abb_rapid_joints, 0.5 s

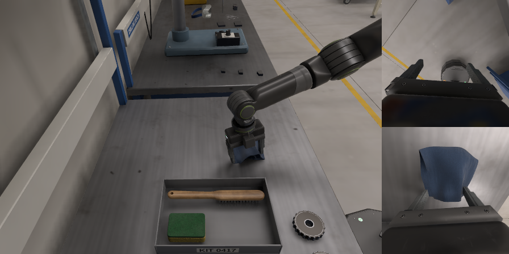R joints 32 40 33 37 -85 94, 492 -562 922, -14 9 -99, -85 51 16, 88. L joints 44 8 54 10 -97 5, 641 234 995, 0 0 -100, 0 -100 0, 110. Torso joints 924. Camera 1010 -242 1547, -50 -57 -65, -72 69 -5
T_ROB_R: MoveAbsJ [32.3,39.9,33.2,37.4,-84.9,94.0], vmax, fine, tool0;
T_ROB_R: g_MoveTo 88.2;
T_ROB_L: MoveAbsJ [43.8,8.5,54.2,10.1,-96.8,5.4], vmax, fine, tool0;
T_ROB_L: g_MoveTo 110.0;
Set_torso [924.0];

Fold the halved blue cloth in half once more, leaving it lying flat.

T_ROB_R: MoveAbsJ [37.3,39.3,23.5,35.3,-82.8,90.7], vmax, fine, tool0;
T_ROB_R: g_MoveTo 78.3;
T_ROB_L: MoveAbsJ [43.9,8.4,54.1,10.0,-96.9,5.4], vmax, fine, tool0;
